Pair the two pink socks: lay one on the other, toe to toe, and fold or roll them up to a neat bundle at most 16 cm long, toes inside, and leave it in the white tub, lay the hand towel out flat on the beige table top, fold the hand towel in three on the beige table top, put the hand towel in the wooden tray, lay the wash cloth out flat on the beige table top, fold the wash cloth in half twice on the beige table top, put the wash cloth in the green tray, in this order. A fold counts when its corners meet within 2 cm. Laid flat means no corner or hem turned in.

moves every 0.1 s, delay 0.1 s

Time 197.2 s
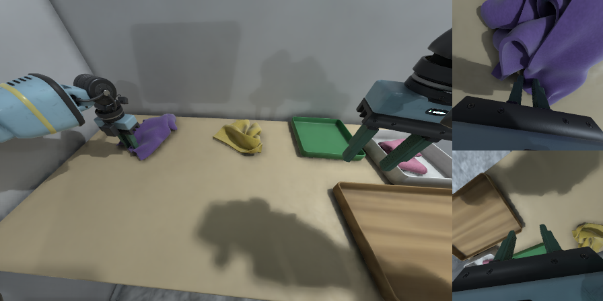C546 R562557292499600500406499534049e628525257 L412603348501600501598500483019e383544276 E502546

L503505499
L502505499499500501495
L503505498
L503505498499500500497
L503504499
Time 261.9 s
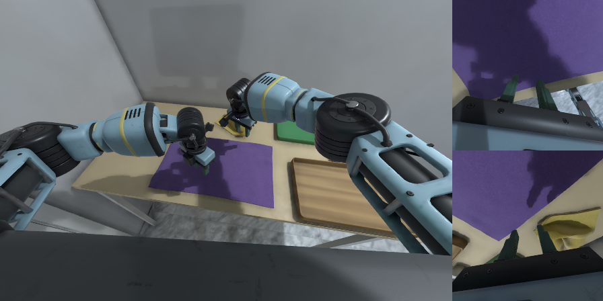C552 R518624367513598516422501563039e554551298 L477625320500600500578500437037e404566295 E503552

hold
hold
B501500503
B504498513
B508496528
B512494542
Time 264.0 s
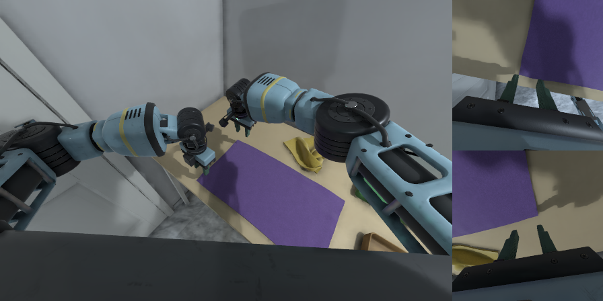C552 R518624367514598516422500563039e553551297 L477625320500600500578500437037e404566295 E503552

hold
hold
R500504501 L500504500
R500509501 L500509499
R499517501 L500515498
R499522503 L501520497
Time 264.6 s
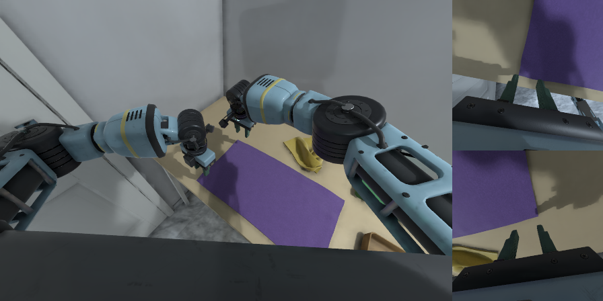C552 R517626368513598516422500563039e552553297 L477627320500600500578500437037e404567294 E503552

R500525503 L500523497
R500524503 L499523498
R499522502 L500521500
R499518501 L501519500
R499514501 L501514500
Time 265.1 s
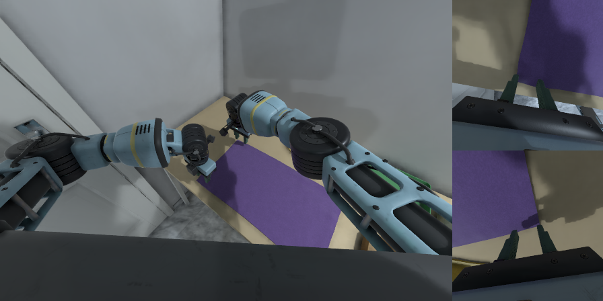C552 R517639369513598516422500563039e543563294 L477638318500600500578500437037e405572293 E503552

R500511500 L500510500
R500507499 L500507500
R501503500 L500504500
L500502500499500500500
hold
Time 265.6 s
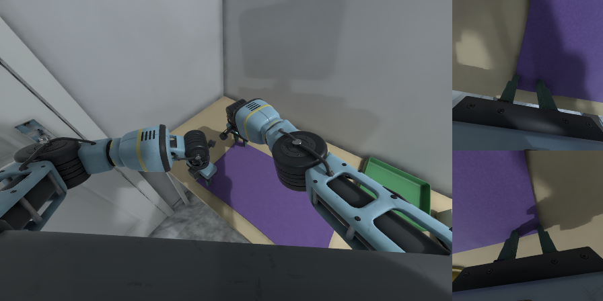C552 R517643369513598516422500563039e537568291 L477643319500600500578500437037e406575293 E503552

hold
hold
R501503500500500500494 L500501500500500500494
L501501500
R502503499500500500493e512497505 L502501499500500500490
R502502498 L502501498
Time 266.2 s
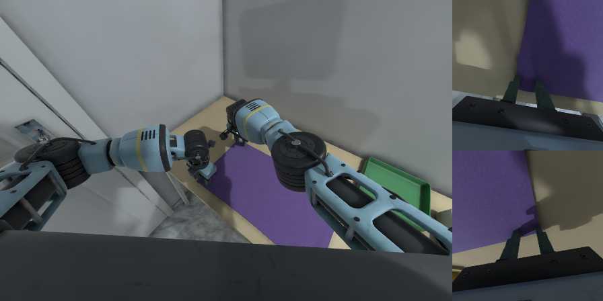C552 R517643369513598517422500563033e536568291 L477643319500600500578499437031e406575293 E503552

R503502498499500500495 L502501498500500500496
R503502498 L503501498
R502502498500500500495 L502501498500500500495
R503502498 L502501498
R504502497500500500494 L502502498500500500494
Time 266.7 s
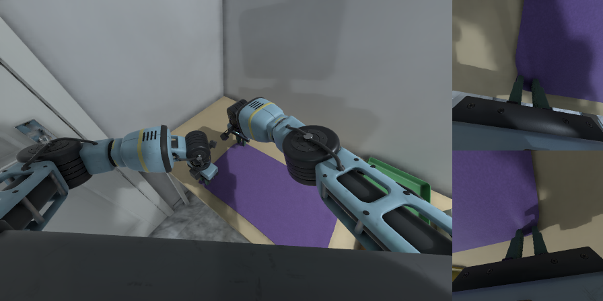C552 R518643369513598516422500563019e543566294 L478643318500600500578500438019e406575293 E503552

R504502497 L502501498
R504502498500500500495 L502501497499500500496
R503502498 L502502497
R504502498499501500494 L502502498500500500495
R503502498 L502502498
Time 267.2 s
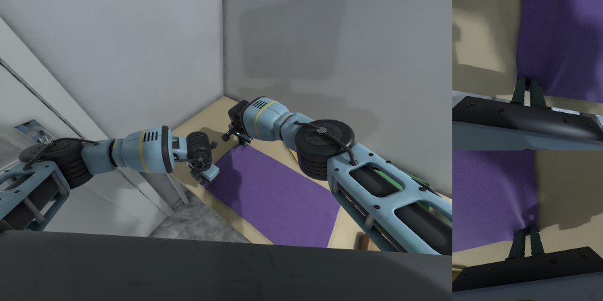C552 R520643367513598517422500563008e549564295 L480643317500600500578500438005e407575293 E503552

R503502498 L501501498500501500503
hold
hold
hold
L500502499499500500495
hold
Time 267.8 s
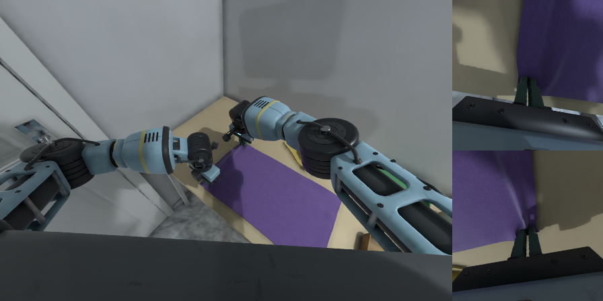C552 R520643367513598516422500563007e550563296 L480643316501600500578500437005e407575293 E503552

hold
hold
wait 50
R502501499 L500499499
R502499499 L500497499500500501500
R503496499501500500500 L501495499
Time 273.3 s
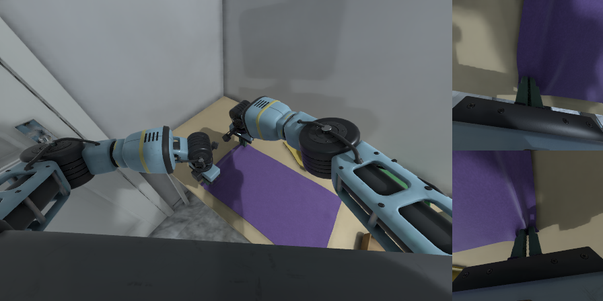C552 R520643367513598516422500563007e550563296 L480643316501600500578500437003e407575293 E503552

R503493498 L502493498
R502490498 L503491498500500501500
R502488498500500501500 L503490498
R504485498501500501500 L504487497501500501500
R507484497501500501500 L505484496
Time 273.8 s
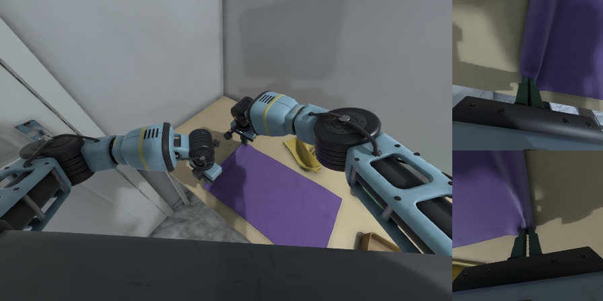C552 R522637365512598518422498563007e558557297 L482638315499600501578501437003e409573294 E503552

R509482495501500502500 L508481494501500502500
R510481492501500502500 L509480492501500502500
R512480490501500502500 L511480491501500502500
R513479489501500502500 L512480490501500502500
R515481489501500502500 L514482487501500502500
